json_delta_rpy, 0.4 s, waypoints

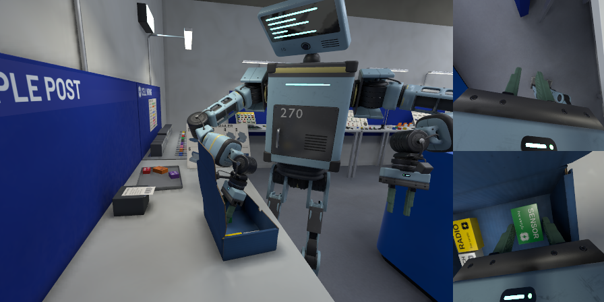R 422 -214 22, 27 -27 -93, -72 -69 -1, 56. L 328 323 139, 27 -1 -96, -1 -100 0, 30. Base. Camera 1091 87 460, -89 -39 -25, -41 91 3

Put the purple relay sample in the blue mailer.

{"right": {"position": {"x": -0.3, "y": 0.1, "z": 58.4}, "rotation": {"roll": 0.0, "pitch": -0.1, "yaw": 0.0}}, "base": {"forward": 0.1, "left": -0.1, "turn_left": 0.0}}
